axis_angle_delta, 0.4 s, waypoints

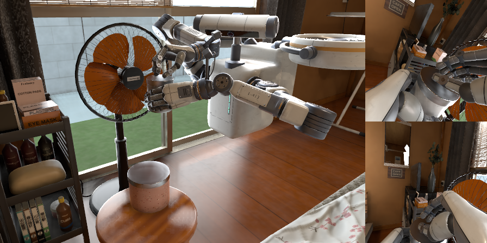R 400 36 702, 71 27 -64, 67 -52 52, 8, tips 15 35 124, 21 58 125, 4 58 125, -13 59 122, -27 61 109. L 399 25 623, 1 -91 -42, -100 1 -6, 77, tips 14 -4 125, 21 -96 125, 4 -96 125, -13 -93 122, -27 -92 108. Camera 829 762 885, -53 -75 -39, -82 57 1

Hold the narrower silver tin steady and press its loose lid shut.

right position: 0.0 0.0 -1.0; rotation: 0.52 0.85 0.04 0.3; gripper: 0.8; thumb: 0.0 0.0 0.0; index: 0.0 0.0 0.1; middle: 0.0 0.0 0.0; ring: 0.0 0.0 0.0; little: 0.0 0.0 0.0
left position: 0.0 0.0 0.0; rotation: 0.90 0.33 0.30 0.4; gripper: 6.2; thumb: 0.4 -3.9 -0.6; index: -0.1 2.0 0.1; middle: 0.0 1.3 -0.1; ring: 0.0 0.5 0.0; little: 0.0 0.0 0.0
